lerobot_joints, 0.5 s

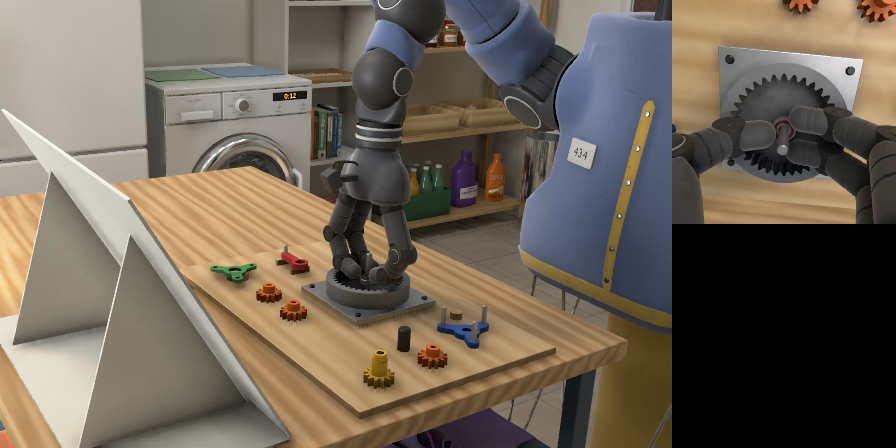R joints 138 12 -128 118 -45 27 -81, 636 40 40, 5 3 -100, 8 -100 -3, 9, tips 0 -19 159, 15 13 160, -15 12 160. Torso joints 480. Camera 1212 891 450, -50 -81 -31, -86 51 3
{"j1.pos": 137.7, "j2.pos": 11.7, "j3.pos": -127.6, "j4.pos": 117.8, "j5.pos": -45.0, "j6.pos": 26.9, "j7.pos": -81.5, "grip.pos": 6, "thumb_x.pos": 0.0, "thumb_y.pos": -18.6, "thumb_z.pos": 159.1, "index_x.pos": 15.2, "index_y.pos": 13.2, "index_z.pos": 160.4, "middle_x.pos": -15.2, "middle_y.pos": 12.4, "middle_z.pos": 159.5, "t1.pos": 479.5}

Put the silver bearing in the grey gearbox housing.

{"j1.pos": 137.7, "j2.pos": 11.8, "j3.pos": -127.6, "j4.pos": 117.8, "j5.pos": -45.0, "j6.pos": 26.8, "j7.pos": -81.5, "grip.pos": 14, "thumb_x.pos": 0.0, "thumb_y.pos": -22.9, "thumb_z.pos": 159.2, "index_x.pos": 15.2, "index_y.pos": 20.1, "index_z.pos": 160.4, "middle_x.pos": -15.2, "middle_y.pos": 22.0, "middle_z.pos": 160.2, "t1.pos": 479.5}
